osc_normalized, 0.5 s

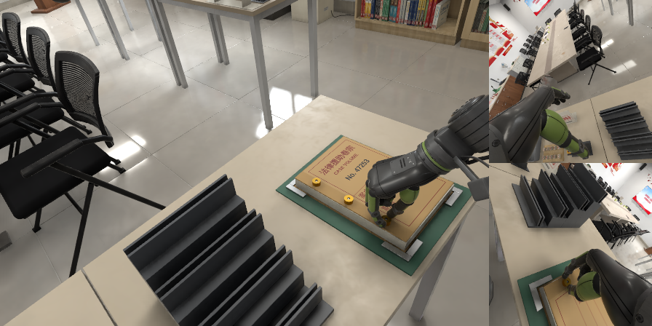R 330 -291 48, 0 1 -100, 93 38 0, 0, tips 5 37 124, 26 54 125, 7 45 69, -10 41 62, -21 40 57. L 515 29 540, 0 0 -100, -100 0 0, 96, tips 15 12 123, 21 -106 124, 4 -106 125, -13 -107 122, -28 -104 102. Camera 270 132 567, 49 -57 -66, -83 -53 -16

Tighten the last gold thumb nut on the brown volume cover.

[0.000, 0.000, 0.000, 0.000, 0.000, 0.000, 1.00, 0.035, -0.001, -0.010, -0.016, 0.003, -0.003, 0.000, 0.000, 0.000, 0.000, 0.000, 0.000, 0.000, 0.000, 0.000, 0.000, 0.000, 0.000, 0.000, 0.000, 0.000, -1.00, 0.000, 0.000, 0.000, 0.000, 0.000, 0.000, 0.000, 0.000, 0.000, 0.000, 0.000, 0.000, 0.000, 0.000, 0.000]
